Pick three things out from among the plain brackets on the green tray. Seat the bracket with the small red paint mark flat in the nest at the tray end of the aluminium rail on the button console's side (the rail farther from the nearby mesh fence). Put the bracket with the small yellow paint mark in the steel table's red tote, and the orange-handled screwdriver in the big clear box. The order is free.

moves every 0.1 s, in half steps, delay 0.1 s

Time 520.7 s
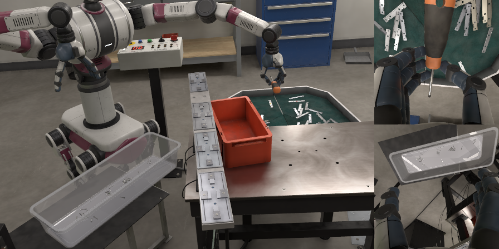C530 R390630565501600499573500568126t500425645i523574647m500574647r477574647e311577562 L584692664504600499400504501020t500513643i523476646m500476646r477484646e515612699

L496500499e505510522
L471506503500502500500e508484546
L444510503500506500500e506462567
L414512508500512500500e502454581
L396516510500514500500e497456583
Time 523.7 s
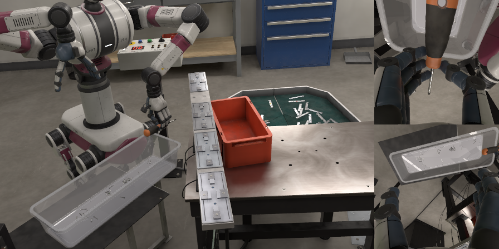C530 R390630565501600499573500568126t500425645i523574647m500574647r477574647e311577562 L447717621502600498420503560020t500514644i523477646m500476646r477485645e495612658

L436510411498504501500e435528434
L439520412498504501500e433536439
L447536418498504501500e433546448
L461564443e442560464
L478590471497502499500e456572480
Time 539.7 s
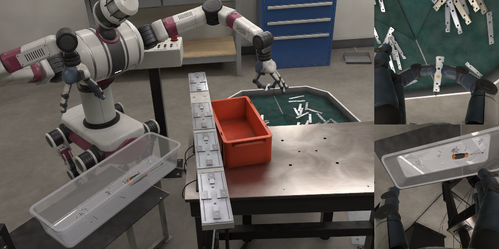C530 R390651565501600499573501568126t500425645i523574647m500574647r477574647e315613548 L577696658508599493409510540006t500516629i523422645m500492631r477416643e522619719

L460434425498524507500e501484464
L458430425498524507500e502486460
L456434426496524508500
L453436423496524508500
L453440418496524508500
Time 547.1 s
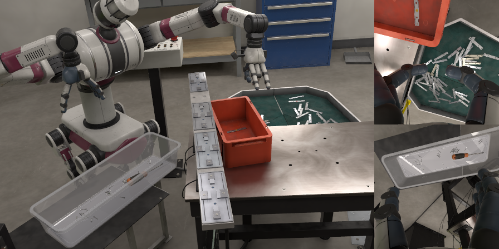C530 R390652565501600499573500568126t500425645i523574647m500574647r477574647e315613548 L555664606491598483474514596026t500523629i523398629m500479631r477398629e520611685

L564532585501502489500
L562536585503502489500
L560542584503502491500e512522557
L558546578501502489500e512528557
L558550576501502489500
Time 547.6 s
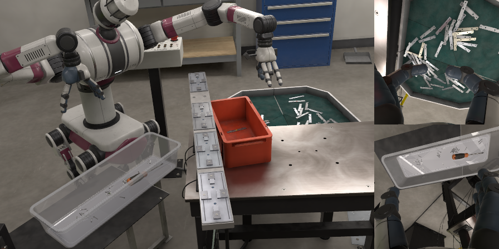C530 R390652565501600499573500568126t500425645i523574647m500574647r477574647e315613548 L572674628499599484477515596026t500523629i523398629m500479631r477398629e523616702

L556550577503502489500
L556550577503502489500
L557550574501502489500
L558550572501502489500
L561552573501502491500
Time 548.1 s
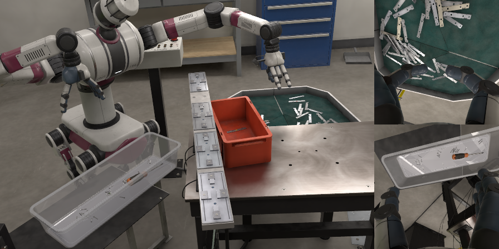C530 R390652565501600499573500568126t500425645i523574647m500574647r477574647e315613548 L587687648508599485481516597026t500523629i523398629m500479631r477398629e524622712

L561554575501502491500
L560554578503504489500e502536520
L558552578503504489500
L554552573501502489500
L550556564501500489500
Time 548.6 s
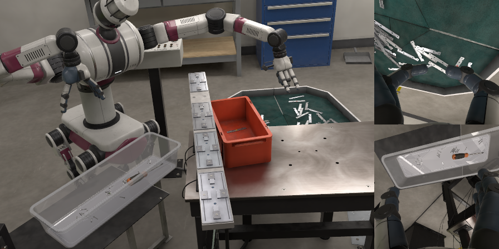C530 R390652565501600499573500568126t500425645i523574647m500574647r477574647e315613548 L603702669516598486485516598026t500523629i523398629m500479631r477398629e525631715

L545560555501500491500
L540562546502502493500
L532556536500502494500
L524544528501500496500
L511522515
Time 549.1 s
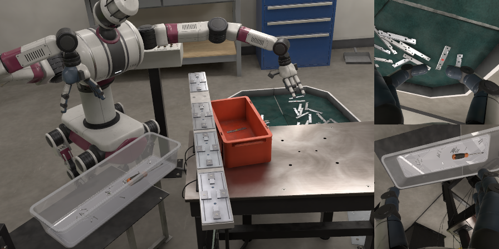C530 R390652565501600499573500568126t500425645i523574647m500574647r477574647e315613548 L613717682522597487487516598026t500523629i523398629m500479631r477398629e526642710

L504508505
hold
hold
hold
hold
L497516497500502500500
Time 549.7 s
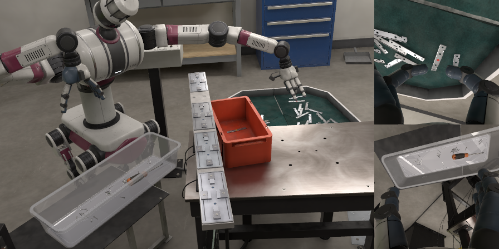C530 R390652565501600499573500568126t500425645i523574647m500574647r477574647e315613548 L614719683523597487487516598026t500523629i523398629m500479631r477398629e526643709

L496534495
L496542495499502498500
L497540499499502498500
L496532501
L497526499
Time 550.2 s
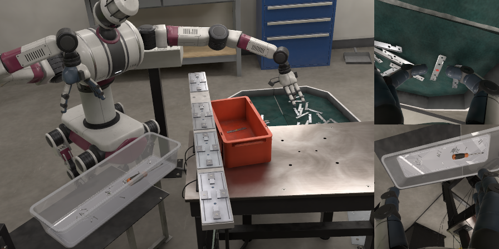C530 R390652565501600499573500568126t500425645i523574647m500574647r477574647e315613548 L614727683523596487489516598026t500523629i523398629m500479631r477398629e525648707

L499520498
L497516499
L497516499
Lt500498502m500505500
L499514496t500497502
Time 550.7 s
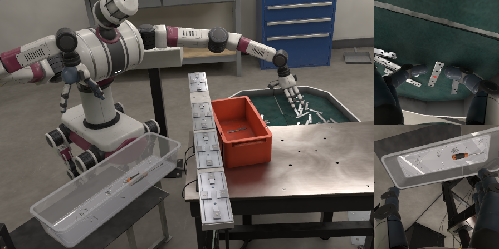C530 R390652565501600499573500568126t500425645i523574647m500574647r477574647e315613548 L613730683523596487489516598025t500521627i523398629m500479631r477398629e525650706

Lm500505500
Lm500505500
Lt500498502m500505500
Lm500505499
Lt500503503m500505500
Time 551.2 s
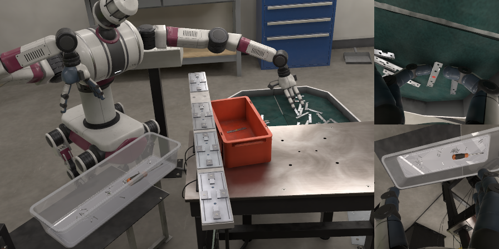C530 R390652565501600499573500568126t500425645i523574647m500574647r477574647e315613548 L613730683523597488489515598014t500519626i523398629m500487631r477398629e525650706

Lm500505500
Lm500505500
Lt500503503m500505500
Lt500500502m500502498
Lt500497501i500502502m500505496r500504503
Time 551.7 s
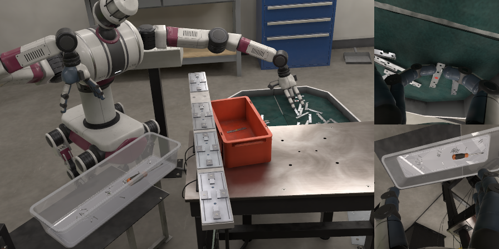C530 R390652565501600499573500568126t500425645i523574647m500574647r477574647e315613548 L613730683523596487489516598009t500520626i523398629m500493631r477398629e525650706

Lt500495500i500506505m500508494r500506505
Lt500495500i500507506r500506505
Lt500494500i500506505m500509495r500506505
Li500506505r500506505
Li500507505r500507505
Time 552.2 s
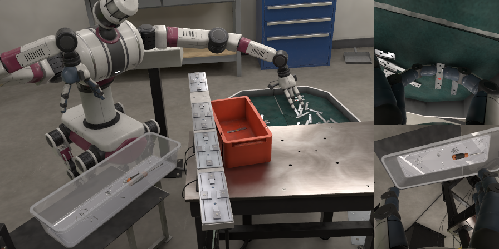C530 R390652565501600499573500568126t500425645i523574647m500574647r477574647e315613548 L613730683523596487489516598007t500518626i523404635m500493630r477405635e525650706

Lr500507504
L498512494r500507504
L492512494499502504500i500504502r500507504
L486512494498504507500i500504502r500507504
L480512498497506509500i500504502r500507504
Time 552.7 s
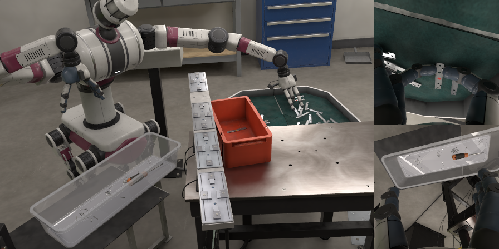C530 R390652565501600499573500568126t500425645i523574647m500574647r477574647e315613548 L613730683522597487490516598007t500518626i523412640m500493630r477415642e525650706

L481512500497506509500i500505503r500506503
L481512500497504511500
L479510500497504511500i500504502
L477510501497504511500
L477508501499502511500
